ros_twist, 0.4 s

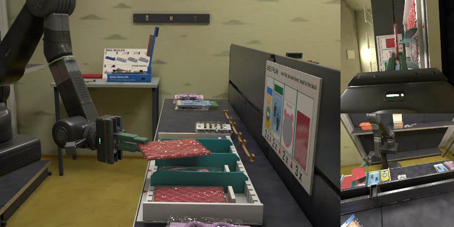R -75 -664 81, -9 -100 0, 0 0 -100, 8. Base. Camera -819 -1061 342, 89 39 -22, 40 -92 0

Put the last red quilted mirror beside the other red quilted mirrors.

twist: {linear: {x: -0.157, y: -0.060, z: -0.011}, angular: {x: 0.01, y: 0.00, z: -0.55}}
gripper: {position: 0.006}
cmd_vel: {linear: {x: 0.000, y: 0.000}, angular: {z: 0.000}}
